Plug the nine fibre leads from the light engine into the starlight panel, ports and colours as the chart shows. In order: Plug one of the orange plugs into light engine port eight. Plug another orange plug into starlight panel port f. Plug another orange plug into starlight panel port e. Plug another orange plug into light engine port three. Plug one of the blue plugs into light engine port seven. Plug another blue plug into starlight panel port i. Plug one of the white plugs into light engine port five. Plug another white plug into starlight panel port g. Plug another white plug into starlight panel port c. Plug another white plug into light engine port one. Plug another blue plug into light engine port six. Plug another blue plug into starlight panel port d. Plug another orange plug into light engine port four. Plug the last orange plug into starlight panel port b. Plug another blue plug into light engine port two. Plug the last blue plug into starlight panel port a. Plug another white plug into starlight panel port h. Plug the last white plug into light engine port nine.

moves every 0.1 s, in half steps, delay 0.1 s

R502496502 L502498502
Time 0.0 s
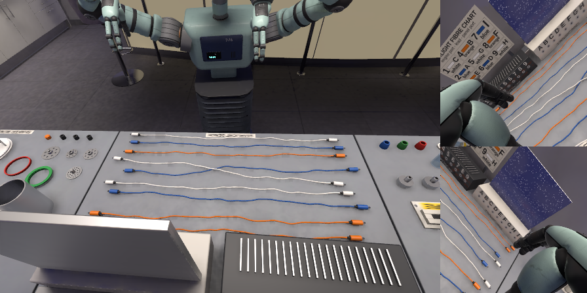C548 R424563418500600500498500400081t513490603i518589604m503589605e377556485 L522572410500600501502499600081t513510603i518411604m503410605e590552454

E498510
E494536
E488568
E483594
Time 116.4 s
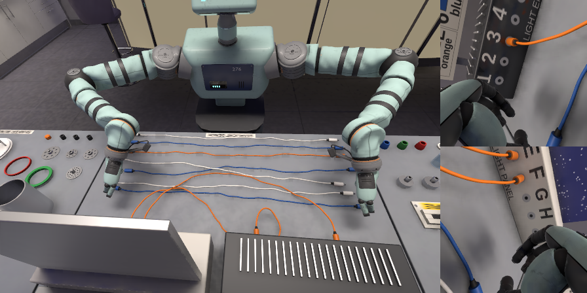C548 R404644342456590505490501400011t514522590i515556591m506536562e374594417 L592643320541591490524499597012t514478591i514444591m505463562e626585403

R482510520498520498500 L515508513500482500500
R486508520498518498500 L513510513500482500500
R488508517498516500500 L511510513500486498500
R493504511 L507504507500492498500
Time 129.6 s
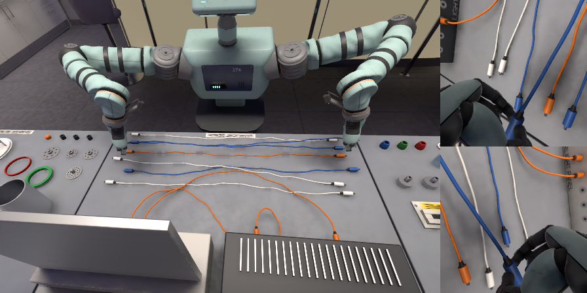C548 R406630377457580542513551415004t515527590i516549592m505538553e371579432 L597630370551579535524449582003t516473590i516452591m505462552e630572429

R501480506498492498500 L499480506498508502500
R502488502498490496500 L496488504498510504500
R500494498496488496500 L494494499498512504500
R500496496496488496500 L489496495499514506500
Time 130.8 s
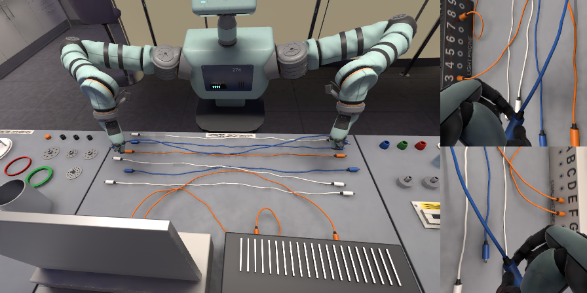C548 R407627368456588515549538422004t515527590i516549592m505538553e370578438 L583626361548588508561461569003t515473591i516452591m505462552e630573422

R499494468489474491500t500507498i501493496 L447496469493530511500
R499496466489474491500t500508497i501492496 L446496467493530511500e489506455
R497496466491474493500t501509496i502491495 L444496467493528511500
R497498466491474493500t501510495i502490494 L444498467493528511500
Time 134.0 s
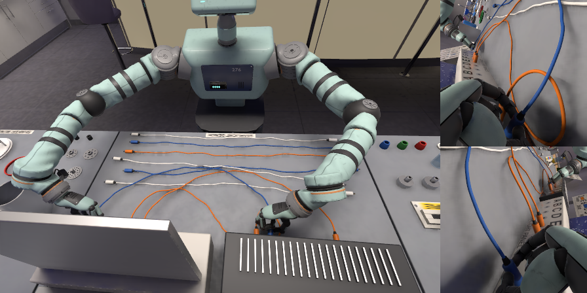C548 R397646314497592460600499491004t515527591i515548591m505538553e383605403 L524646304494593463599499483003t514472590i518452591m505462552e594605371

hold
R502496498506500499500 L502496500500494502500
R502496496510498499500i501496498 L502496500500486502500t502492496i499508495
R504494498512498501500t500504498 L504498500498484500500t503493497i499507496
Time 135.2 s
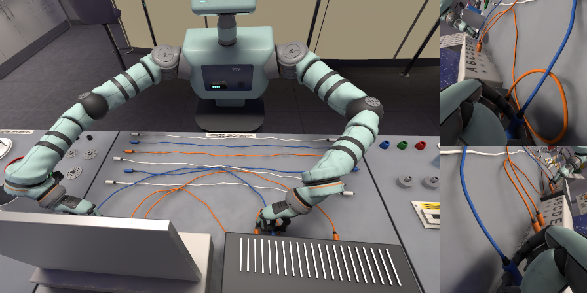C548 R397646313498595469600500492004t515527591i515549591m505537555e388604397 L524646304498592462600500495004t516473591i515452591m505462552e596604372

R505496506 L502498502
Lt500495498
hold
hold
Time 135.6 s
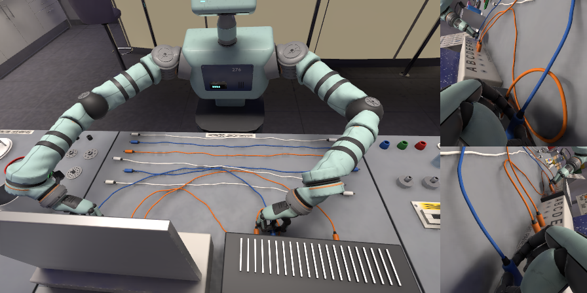C548 R397646313498595469600500492004t515527591i515549591m505537556e388604397 L525646304498592462600500495004t516473590i515452592m505462552e596604372

Lt501491496i502508495m500500501
L500496502500504500500t501486493i502513492
L500496502500506500500t501485492i502513491
L498496500500508500500t501485492i501514491
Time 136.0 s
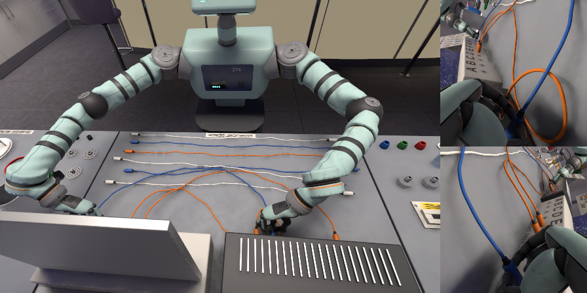C548 R397646313498595469600500492004t515527591i515549591m505537556e388604397 L525646304497592462600500493003t516472590i517452591m505462553e596604372

L498496498i501514491
L500496498m500500499
L500496498t502487494i501513492
L502498498t501492497i501509495
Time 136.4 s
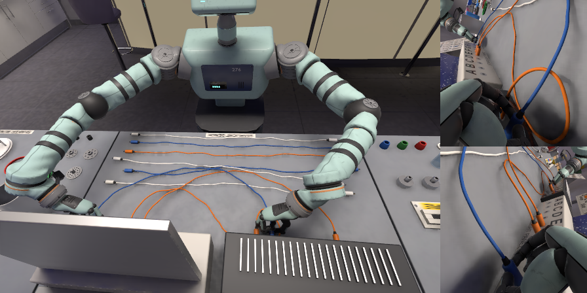C548 R397646313498595469600500492004t515527591i515549591m505537556e388604397 L524646303496592462599500490002t515472590i516452591m505462553e594605371

L502498498t501493498i501508496
R500496502502500500500 L502498498t501491497i501509495
L502496496t501490496i502510494
Lt501488494i502511493
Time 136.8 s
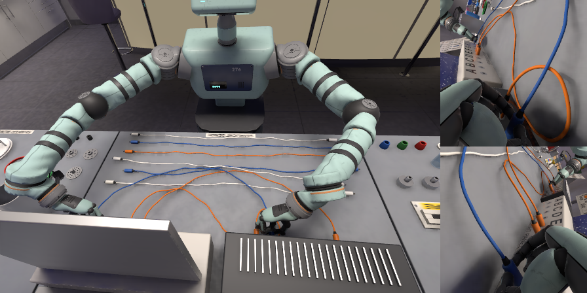C548 R397646313498595469600500492004t515527591i515549591m505537556e388604397 L524646302496592462599500490003t516472590i515452592m505462552e594605371

L502496498t501487494i503513492
Lt501486493i502514491
Lt501485492i500515490
Lt501485493i502515491
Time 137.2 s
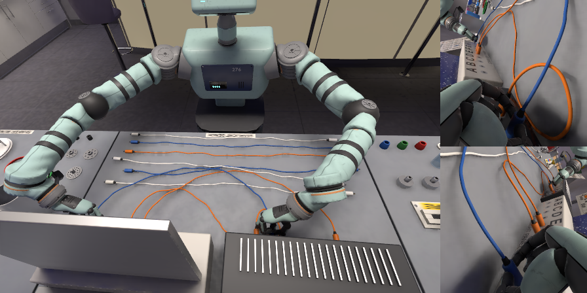C548 R397646313498595470600500492004t515527591i515549591m505537556e388604397 L524646302496592462599500490002t516472590i516452591m505462552e593605371

hold
hold
hold
hold
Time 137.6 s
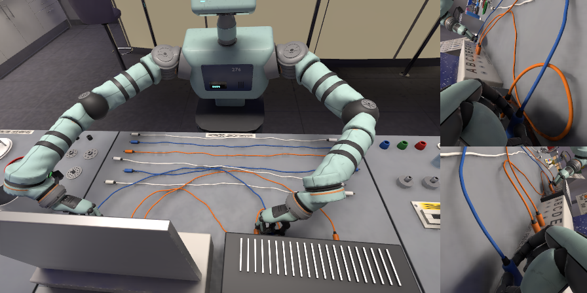C548 R397646313498595470600500492004t515527591i515549591m505537556e388604397 L524646302496592462599500490002t517472590i515452592m505462552e593605371

L504498500
L506498499
L506498497
L506498495
hold
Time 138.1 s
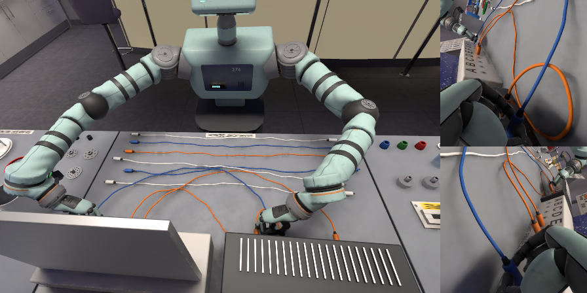C548 R397646313498595470600500492004t515527591i515549591m505537556e388604397 L524646302496592462599500490002t517472590i515451592m505462552e593605371

L506498495
L505498493
L505498491
L505498491
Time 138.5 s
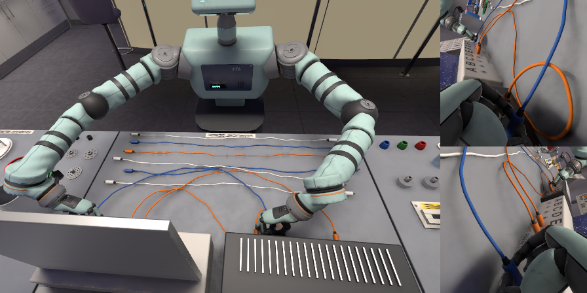C548 R397646313498595469600500492004t515527591i515549591m505537556e388604397 L524646301496592462599500489002t517471590i515451592m505462552e593605371

L503498492
L503498492t500487493i504515489
L505498491
hold
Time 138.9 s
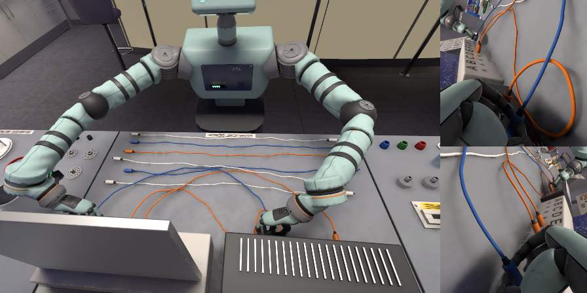C548 R397646313498595469600500492004t515527591i515549591m505537556e388604397 L524646300496592462599500489002t517471590i515451591m505462552e592605370

L505498491
hold
L505498491
hold
Lt498487495
hold
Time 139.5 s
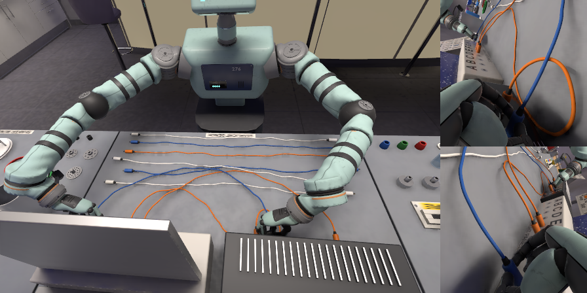C548 R397646313498595469600500492004t515527591i515549591m505537556e389604396 L524646300496592462599500489002t517471589i515451591m505462552e591606370

L506498495
L506498499
L504498504
Rt500504498i501498499m500500501 L505498508500500500500
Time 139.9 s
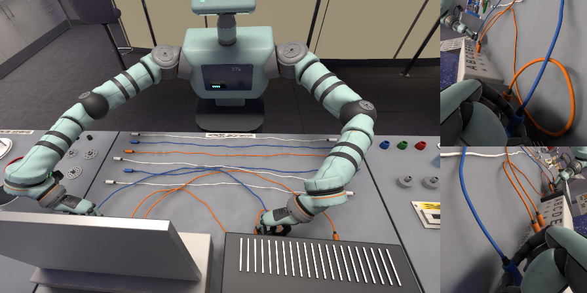C548 R397646313498595470600500492004t515527591i515549591m505537556e389604396 L524646300496592462599500490002t516472590i515451591m505462552e592605370

L505498508
L505498508t500488494i503515490
Lt500492497i502511493
L503496506
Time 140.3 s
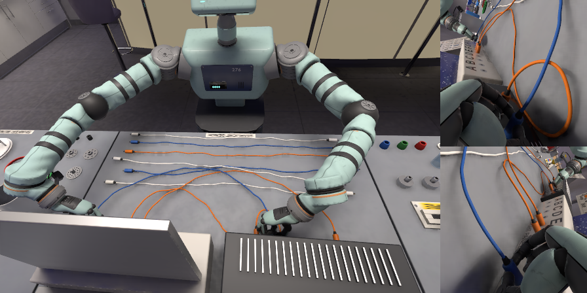C548 R397646313498595470600500492003t515527590i516550592m505537557e388604397 L524646301496592462599500490002t514472590i517452592m505462552e593605371

Lt501490496i501512492
Lt502488494i498512492
Lt502486493i497513491
R502496504 Lt503486493
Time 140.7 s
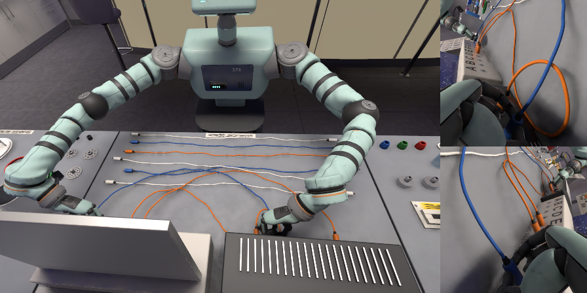C548 R397646313498595470600500492003t515527590i516550592m505537557e388604397 L524647301496592462599500490003t513472590i515452591m505462552e593605371

Li503514491
Lt503489496i501511493
Ri500496499 Lt503494498i501507496
Rt500506498i500494498m500500499 Li500507496
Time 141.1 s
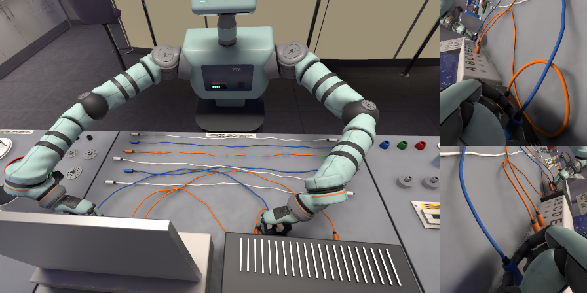C548 R397646313498595470600500492003t515527590i516550592m505537557e388604397 L525646301496592462599500490003t514473591i518452591m505462552e593605371

R502498504502502500500t501507497i501492497m500500498
R502498502504502500500i501493496
R502496502504500500500t501508497i501493496m500500498 Lt502492497
R502496502i501493496m500501498 Lt503490496i502509495
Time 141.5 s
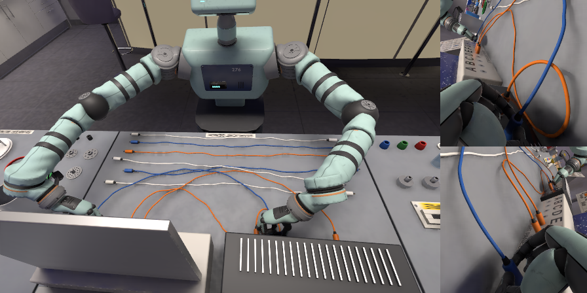C548 R397646313498596472600499491003t515527590i515549592m505537555e389604396 L524646301496592462599500489003t514473591i515452591m505462552e593605371

R502496500e515508486 Lt503492497i502508496
Lt503491496i502509495
R502496500 Lt503493497i501507496
R502494500 Lt502493497
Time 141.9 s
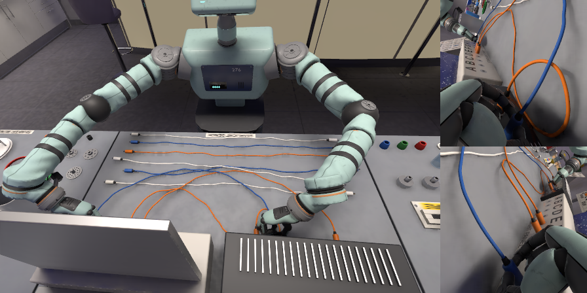C548 R397646312498596472600500492002t515528590i515548591m505538553e391605394 L524646301496592462599500489003t515473591i517452591m505462552e593605371

R504496500 Li500508495
R502496500 Lt502491496i500509494
R502496500t500508496i501492496m500500499 Lt503489495i501511494
Rt501510495i502491495 Lt503487494i502512493
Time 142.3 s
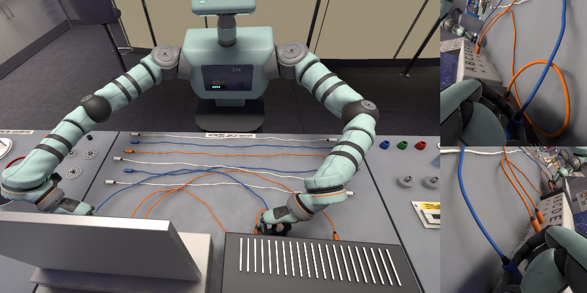C548 R397646311498596472600500491002t515528590i515548591m505538553e392604393 L524646301496592462599500489003t514473591i515452591m505462552e593605371

Rt501511494i502489494 Lt504486493i503513492
Rt501513493i503488493 Lt503485492i501514490
Rt501514492i502487492
Rt501515492 Lt503486493i502513492
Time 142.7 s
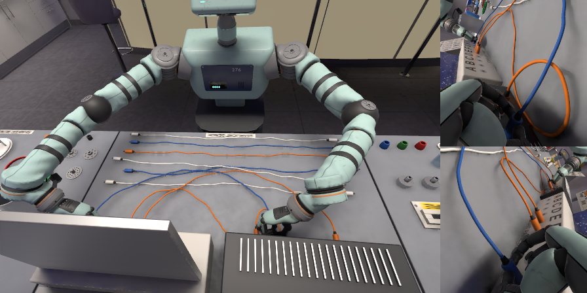C548 R397646311498596472600500491001t516529590i515548591m505538553e392604393 L524647301496592462599500489002t514472591i516452591m505462552e593605371

Lt504485492i503514491
R502496502
R504496500 Li503514491
R504494500
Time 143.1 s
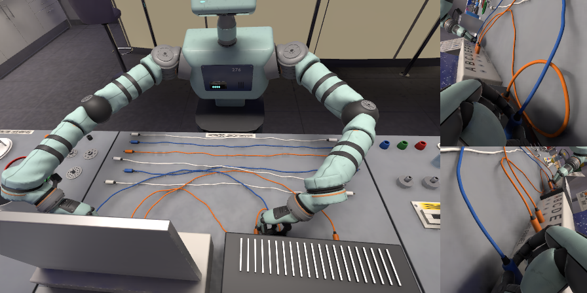C548 R397647311498596472600500492001t516529590i515548591m505538553e392604393 L524647301496592462599500489002t514472591i515452591m505462552e593605371

R502494500
R502496498
R502496498
R502494498
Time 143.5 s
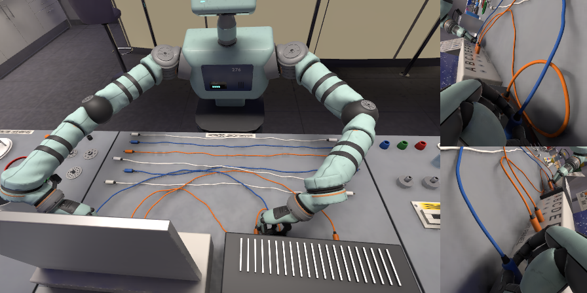C548 R397647310498596472600500492001t516529590i515548591m505538553e394604392 L524647301496592462599500489002t514472591i515452591m505462552e593605371

R502494496
hold
R502496498
R502496498
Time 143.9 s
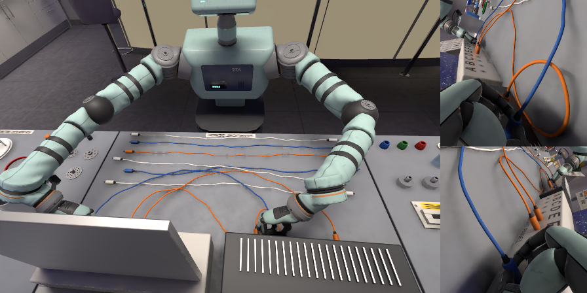C548 R397646309498596472600500492001t517529590i515548591m505538553e395604390 L524646301496592462599500489002t514472591i515452591m505462552e593605371

R502496498
R504496496
R504496496
R504496496500502500500
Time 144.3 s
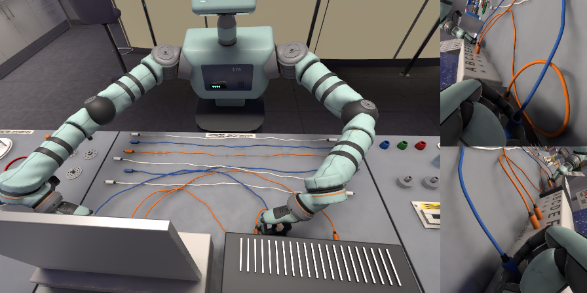C548 R397646309498596472600500492001t518529590i515548591m505538553e397603389 L524646301496592462599500489002t514472591i515452591m505462552e593605371

hold
R502498504500500500500 L502498500
R504498504
hold
